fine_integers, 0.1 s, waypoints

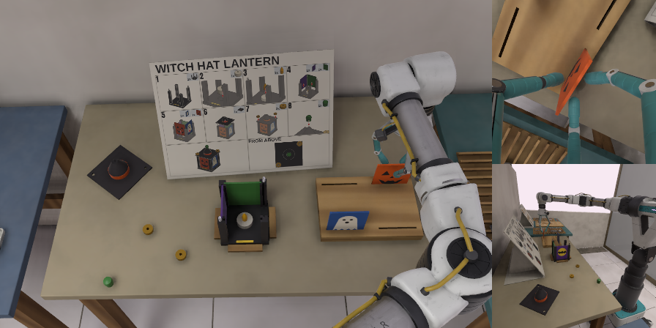R 625 -567 100, -1 0 -100, 100 1 -1, 30, tips 0 -21 200, 19 11 199, -18 11 200. Base. Camera 8 -271 1048, 55 4 -83, 1 -100 -4
62512,-56668,10008,-22135,-22272,87,3002,0,-2116,19968,1891,1098,19919,-1824,1079,19953,0,0,0

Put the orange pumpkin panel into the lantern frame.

62512,-56713,10111,-22150,-22300,-66,2498,0,-1616,19968,1491,898,19919,-1424,779,19953,1,55,2
